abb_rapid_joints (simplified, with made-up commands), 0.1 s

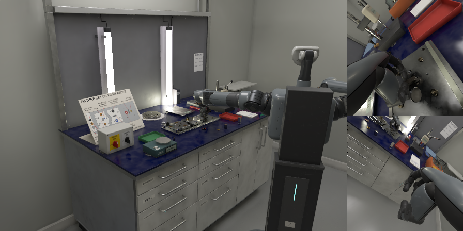R joints 68 82 -59 127 96 -52 4, 520 -121 174, 0 0 -100, 54 84 0, 10, tips 17 28 108, 26 65 109, 6 44 75, -13 40 67. L joints 40 78 -46 64 102 -45 -34, 624 590 25, 4 11 -99, -95 30 0, 0, tips 17 -34 108, 25 -54 109, 6 -44 65, -13 -42 58. Torso joints 635. Base. Camera -1460 244 733, 91 26 -32, 27 -96 0
T_ROB_R: MoveAbsJ [68.0,82.1,-59.0,126.9,95.5,-52.1,4.0], v10, fine, tool0;
T_ROB_R: g_MoveTo 10.2;
T_ROB_R: Set_thumb [17.0,27.7,107.6];
T_ROB_R: Set_index [25.6,64.9,109.2];
T_ROB_R: Set_middle [5.6,43.9,74.9];
T_ROB_R: Set_ring [-13.1,40.1,66.5];
T_ROB_L: MoveAbsJ [40.1,78.0,-45.9,63.7,102.3,-44.9,-34.1], v10, fine, tool0;
T_ROB_L: g_MoveTo 0.0;
T_ROB_L: Set_thumb [16.7,-34.4,107.8];
T_ROB_L: Set_index [24.6,-54.3,109.5];
T_ROB_L: Set_middle [5.6,-44.1,65.3];
T_ROB_L: Set_ring [-13.5,-42.2,57.6];
Set_torso [634.9];
Set_base [0.0,0.0,0.0];

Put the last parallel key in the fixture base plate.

T_ROB_R: g_MoveTo 10.1;
T_ROB_R: Set_thumb [17.1,27.8,107.6];
T_ROB_R: Set_index [25.3,65.0,109.2];
T_ROB_R: Set_middle [5.6,43.8,74.6];
T_ROB_R: Set_ring [-13.2,40.2,66.2];
T_ROB_L: MoveAbsJ [40.6,77.1,-46.5,62.9,101.0,-44.9,-33.5], v50, fine, tool0;
T_ROB_L: g_MoveTo 0.4;
T_ROB_L: Set_thumb [17.6,-38.4,105.8];
T_ROB_L: Set_index [24.6,-50.3,107.3];
T_ROB_L: Set_middle [5.6,-44.1,65.7];
T_ROB_L: Set_ring [-13.6,-42.2,57.5];
Set_base [-0.1,0.0,0.0];
